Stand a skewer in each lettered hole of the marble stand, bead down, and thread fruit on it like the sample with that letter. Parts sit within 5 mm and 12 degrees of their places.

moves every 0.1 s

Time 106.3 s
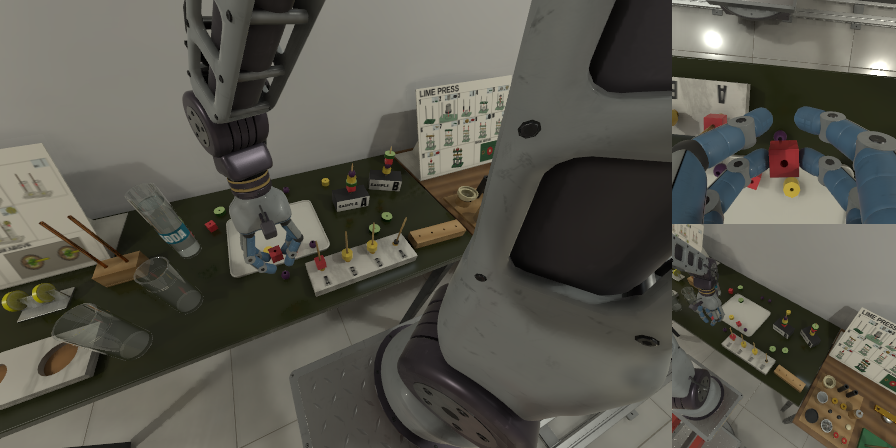C548 R471591308509598481412499453016t518484646i518516646m482517647r482482647e520467275 E479548

R549489518501504499500
R549488520501504499500m500494498r500507498
R549487521500504499500
R549487521500504499500m500493498
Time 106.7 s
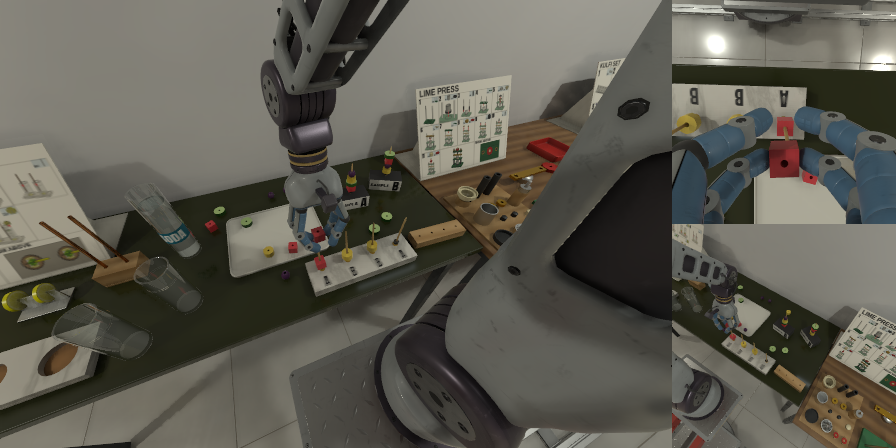C548 R495585317507598480408499460016t518484646i518516646m482517647r482482647e531465269 E479548

R549487521500504499500r500508497
R548487521500504499500m500493497
R548487521501504499500
R549488518501504499500m500492497r500508498
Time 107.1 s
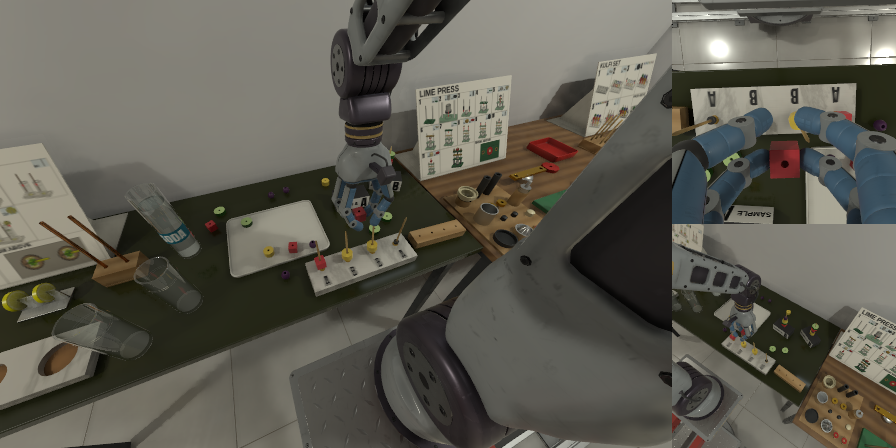C548 R516580326506598480406499466016t518484646i518516646m482518647r482483647e536464265 E479548

R548489518500504498500
R544490519500503498500
R539495518500503499500m500491497r500509497
R534504516500503499500
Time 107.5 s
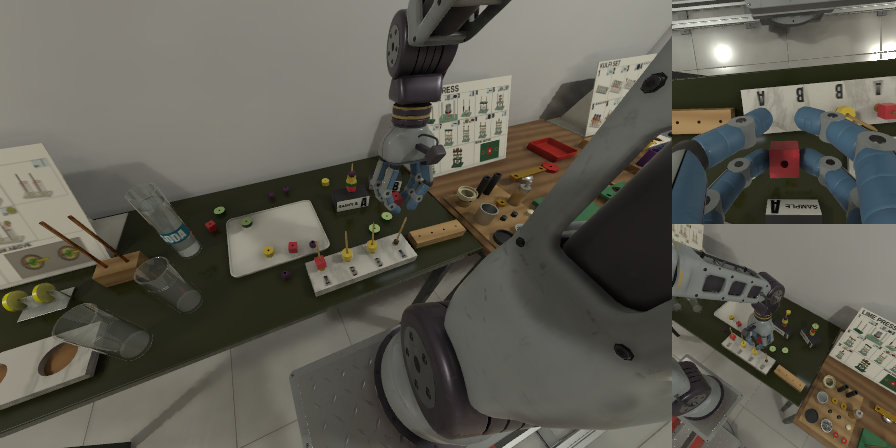C548 R534577333505598480404499471016t518484646i518516646m482517647r482483647e537464265 E479548

R526514513
R516521509501501499500r500510497
R509521506m500490497
R504516503
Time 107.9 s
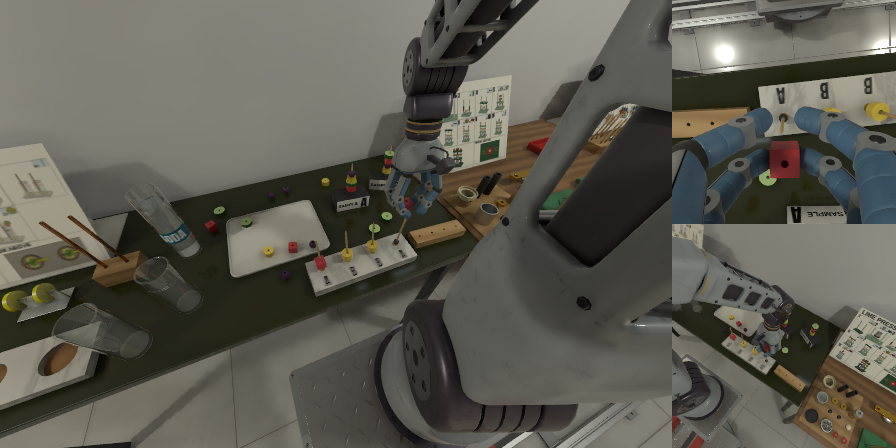C548 R541584336505598480404500472016t518484646i518516646m482517647r482483647e538465274 E479548

R502509501
Rm500489497
R500501500r500511496
hold
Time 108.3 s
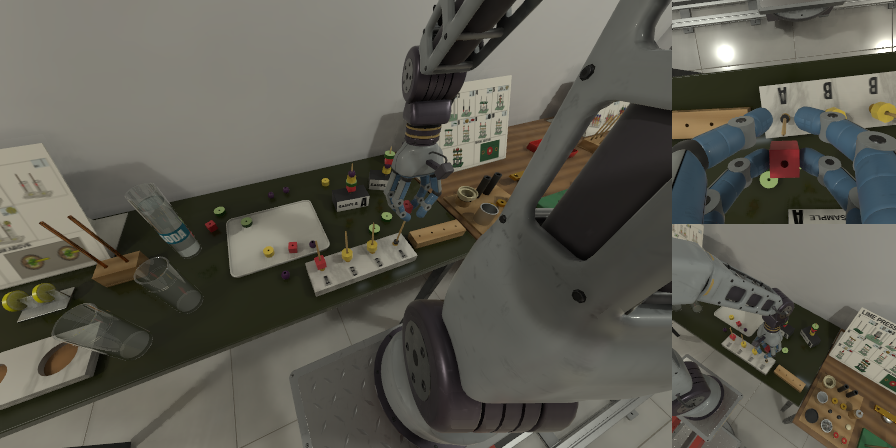C548 R541586336506598480404500472016t518484646i518516646m482517647r482483647e538465275 E479548

hold
Rm500489496
Rm500488496
hold
